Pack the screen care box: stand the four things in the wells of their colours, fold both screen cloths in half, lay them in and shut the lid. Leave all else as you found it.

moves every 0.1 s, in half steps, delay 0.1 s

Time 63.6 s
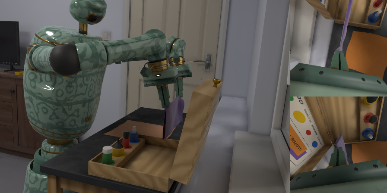C511 R522553476526596505408523533003e443515438 L539555526512594469408522533002e525513613

R480500403497500496500 L483500402497500494500
R483498402497500496500 L483498402497500494500
R483498402497500494500 L483498402497500494500
R481500401497500494500 L484500400497500494500
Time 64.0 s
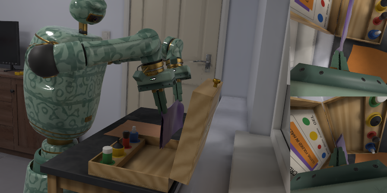C511 R518553453530595504409527532003e432516433 L535555503516593468409526533002e520512593

R481500405 L485500403497500494500
R484498416497502496500 L487500415497500494500
R488498434 L491498433
R491498458497500496500 L494498458497500496500
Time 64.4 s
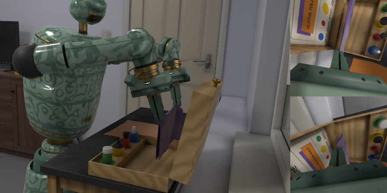C511 R515554436533594503410530532003e425516431 L532555486518593467410529532002e511513575

R495498479 L498498478
hold
hold
hold
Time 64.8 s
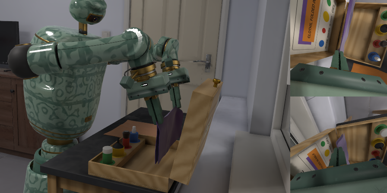C511 R514553432534594503410531532003e424517431 L532555482519592466410531532002e508513572

hold
hold
hold
hold
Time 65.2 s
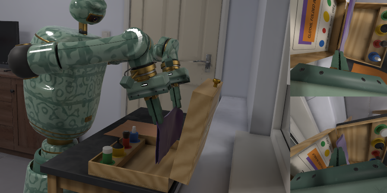C511 R514553432534594502410531532003e424517431 L532555482519592466410531532002e509513572

hold
hold
hold
R513520498498500492500 L515520497498500492500
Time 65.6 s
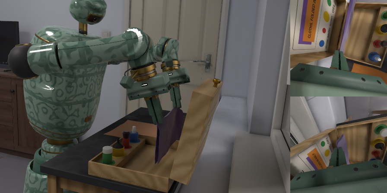C511 R514553432534594502410531532003e424517431 L532555482519592466410531532002e509513572

R524544493496500486500 L526542494494500485500
R524558493496500486500 L526556494494500485500
R515556497497500489500 L515556497495500488500
R495550504499500497500 L495552504499500497500e505522507
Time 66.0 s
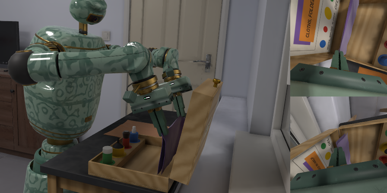C511 R519565431542591500413540531003e423522431 L537567481528589463414540531002e510520573

R476546510502500505500 L476546510502500508500
R463542514504500514500 L462542516504500514500
R454540518507500517500 L454540518507500517500
R449538518507500520500 L451540519507500520500
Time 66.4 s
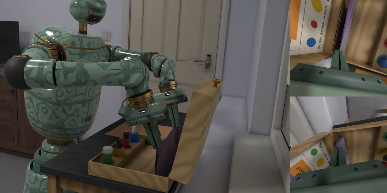C511 R513573433534594503411532532003e420524430 L530575483520592465411532532002e511524575

R449540518506500519500 L449538518507500520500
R451540519506500519500 L451540519507500520500
R451542519507500520500 L453542520507500520500
R454542518507500520500 L454544518507500520500
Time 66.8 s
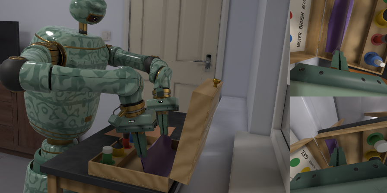C511 R501583437519598508407516533003e418526430 L519585487505595470407516533002e511529576

R455544516509500521500 L455544516507500520500
R455544516509500521500 L455544516507500520500
R457542515507500520515 L459542516508500518515
R472526510 L474526511505500512500
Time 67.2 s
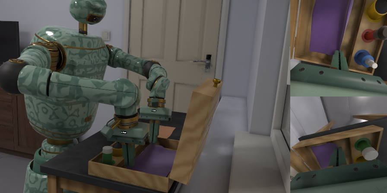C511 R493592440507599513406502533005e417528430 L511593490494597475406503533004e510535576

R491502504 L488502505
R500472500 L499472502
R504448500 L504448500
R508432498499500497500 L508432498499500497500e507454499
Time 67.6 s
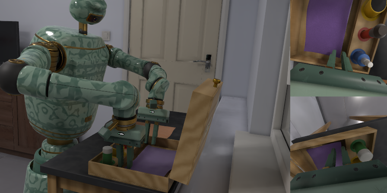C511 R492588440505599513406501533018e417526430 L510589491492597475406500533017e511533577

R511424497498500495500 L512424495498500495500
R516418495497500494500 L516418495498500492500
R519420494498500492500 L517418493498500492500
R516436495498500492500 L516436495498500492500
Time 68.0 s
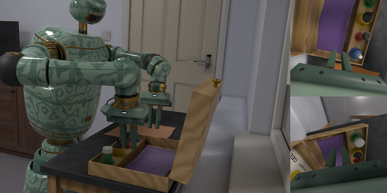C511 R496570439511599511406507533018e417521430 L514571489497596474406506533017e512522577

R511454497498500495500 L510454494
R505474498 L505476498499500497500
R503486499498500499500 L503486499
hold
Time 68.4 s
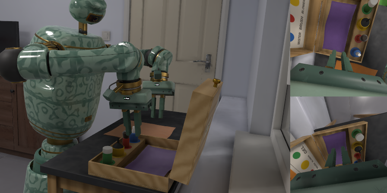C511 R497565439513599510406508533018e418519430 L515567489499596473406508533017e512518576

R500498500
hold
hold
R497502544499500502504 L498508542503500499503
R495506588497502505508 L493516583507502499506
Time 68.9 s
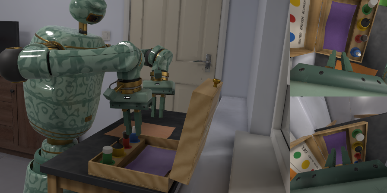C511 R497565444512599510406508533026e418519430 L515568494500597475406508533023e513518579

R493506613494502506500 L494520606509502500500
R493506613494500506503 L494522606511500501503
R493508608497500505500 L492522605512500500500e531490581
R493508608497500505504 L492522605512500500503
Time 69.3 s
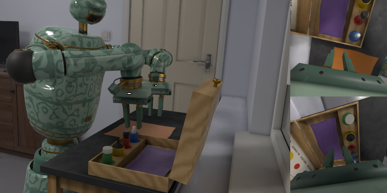C511 R496567464508599506406506534029e425520431 L514572513500598480406507534026e522518596

R492508610496502507500 L494520606512500500500
R493508608496502507504 L494520606512500502503
R493508608496500507500 L495522605512502502500
R493510608497500505503 L493522604512502500503
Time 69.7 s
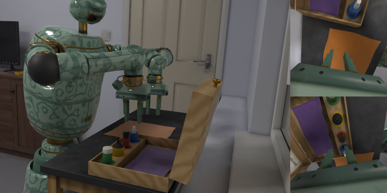C511 R494569490503600502406502534040e439521436 L513577537500599488406504535035e525518613

R492516605497500505500 L493520604512500500500
R492526603497500505500 L493520604512500500500
R494540599498500504500 L494520602512500500500
R496548591 L494520595511500501504
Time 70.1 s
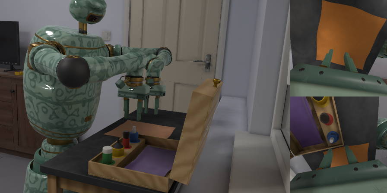C511 R493575509500600500406500535040e455525446 L512580555501600494406503535035e525518629

R496546571 L494516581511500501500
R496536548 L494512565509500500500
R499522527 L498508542
R499512513 L498504524
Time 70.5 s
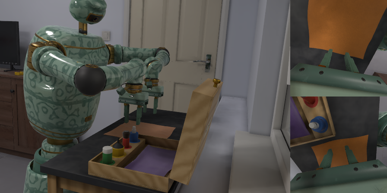C511 R492582520500600500406500535040e462531454 L511583569500600499406501535039e523518640

hold
R499500502
hold
hold
R498538499 L502540501502502501500
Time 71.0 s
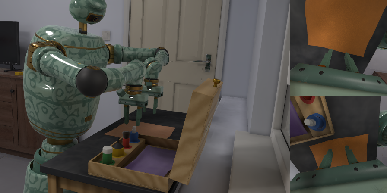C511 R492583521500600500406500535040e462532454 L511583570500600500406500535039e523518641

R496576498500502500500 L502578501
R496580498 L502582501
R498554499 L500556500
R497526501 L499528502
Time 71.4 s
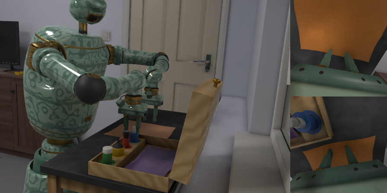C511 R492596520500600500407499536040e460539454 L512597570499600501407499536039e523528640

hold
hold
R500504500500500500490 L499504502498500499490
R500502500500500500490 L500502500497500501490
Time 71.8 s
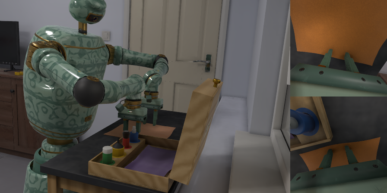C511 R492598520500600500407500536038e460540455 L511598570500600500407500536037e523528640

R497502501502500501490 L500502500497500501490
R498502499503500499490 L500502500497500501490
R498502499503500499490 L500502500497500501490
R500502500503500499490 L500502500499500502490
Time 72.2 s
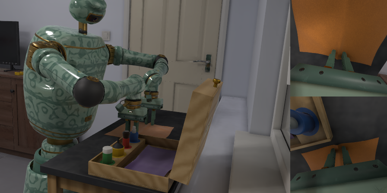C511 R492598520501600501407501536012e460540454 L511598570500600498407500536011e522529641

R500502500502500501494 L499502502500500500494
R500502500502500501494 L499502502498500499494
R498502499503500499500 L499500502497500501500
hold
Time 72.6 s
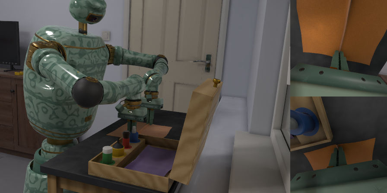C511 R492598520501600503407500536003e459540453 L511598570499600497407501536002e522529642

hold
R500472500503500499500e500494496 L500472500499500502500
R504440500e502478492 L504440500497500501500
R509414500506500497500 L509414500495500502500
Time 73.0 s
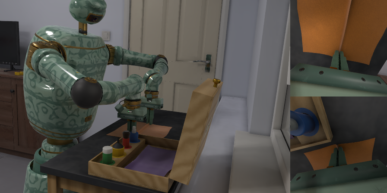C511 R493592520502600504407500536003e459539452 L512593570498600496407500536002e522526644

R512404500509500496500 L512404500492500502500
R521402495511500497500 L521404495491500504500
R534406489509500496500 L534408489489500503500
R552416480504500493500 L551416482487500499500
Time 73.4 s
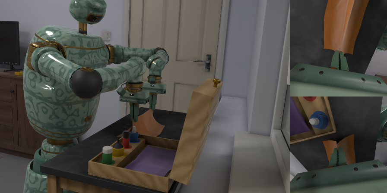C511 R496574520505599511407500536003e459529450 L515575569497599490407500536002e521515648

R566430475500498488500 L563430477485500494500
R579444468496498486500 L575444471484498491500
R583456461494498485500 L580456462483498489500
R578464445493498483500 L576464448484498487500
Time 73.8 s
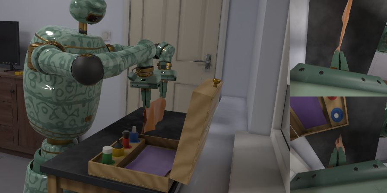C511 R512559513513599510407509534003e461519451 L531560563501597477407509535002e521512647

R567468432493498483500 L563468434484498487500
R544476415496498486500 L543476417488500489500
R523484403496500491500 L522484405493500492500
R504492397497500494500e448504458 L503492399496500491500
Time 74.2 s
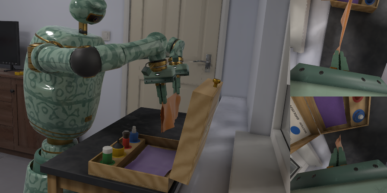C511 R522554499522597508407518533003e456516447 L541555549507595470407518534002e524512635

R490496398497500494500 L491496397
R482498399497502494500 L483498397497500494500
R482498399497502494500 L482498399497500494500
R481500401498500495500 L480500400498498492500
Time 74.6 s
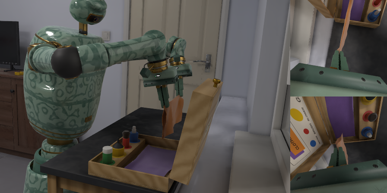C511 R521554478526596506408523533003e443517438 L539554528511594468408522533002e525511615

R480500400497500496500 L481502398498498492500
R480498400496500495500 L481502398497500494500
R480498400496500495500 L481500398497500494500
R481498401498500495500 L481500398497500494500
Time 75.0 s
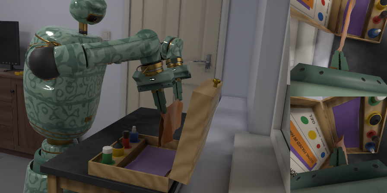C511 R517554454530595504409527532003e432517433 L535554504515593467409526533002e521511595

R481500401498500495500 L480500400497500494500
R484500413497502496500 L484502413498500495500
R487498431497502496500 L487502429498500495500
R492498457 L491500454
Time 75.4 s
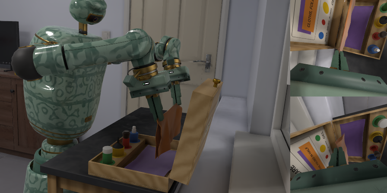C511 R514554437533594503410530532003e425518431 L532555488518593467410529533002e512512576

R495498477 L495500477
hold
R498498499498500499500 L498500499
hold
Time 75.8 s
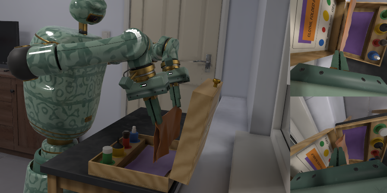C511 R514554433533594503410531532003e424518431 L532555483519592466410530532002e509512573

hold
hold
R514520496497500494500 L515520494498500492500
R528542490493500487500 L526542489494500485500
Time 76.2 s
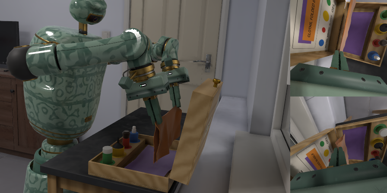C511 R514554433534594502411532532003e423519431 L532555483519592466411531532002e509513573

R529554489494500485500 L529554489494500485500
R520554493495500488500 L520554493495500488500
R499550502500500496500 L497550501497500496500e504520502
R479546509502500505500 L479548509502500505500
